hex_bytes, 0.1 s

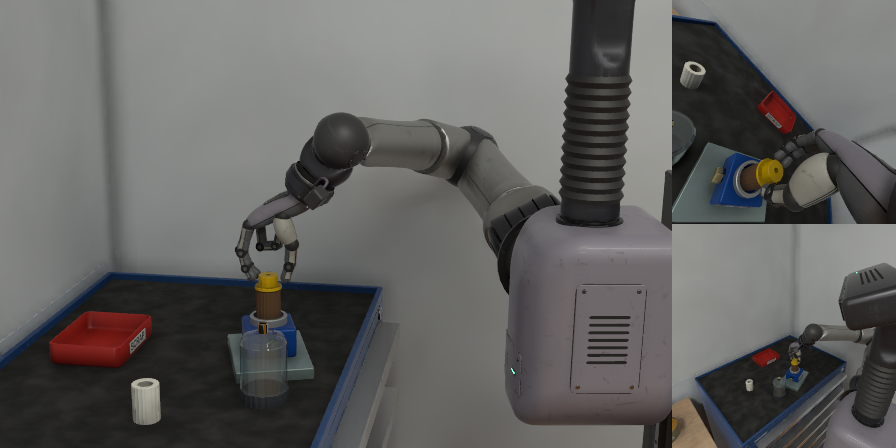R -85 408 1303, 2 100 0, -94 2 34, 31, tips 12 18 105, 20 61 105, 6 61 105, -8 34 55. Base. Camera 532, 0 25 97, 100 0 0

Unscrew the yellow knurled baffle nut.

8028098047FE7FFA919DB800800800800800800800800800800800800800800800
